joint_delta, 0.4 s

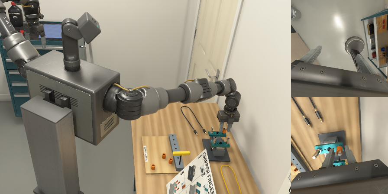R joints 85 31 -135 23 -62 40 60, 616 -567 127, 0 0 -100, 56 -83 0, 34. L joints 1 137 -7 116 -60 38 124, 346 530 445, 0 0 -100, 0 -100 0, 110. Torso joints 926. Base. Camera -741 -729 1201, 74 37 -57, 48 -87 6

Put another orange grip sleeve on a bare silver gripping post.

R548529550554441440473500 B500500500
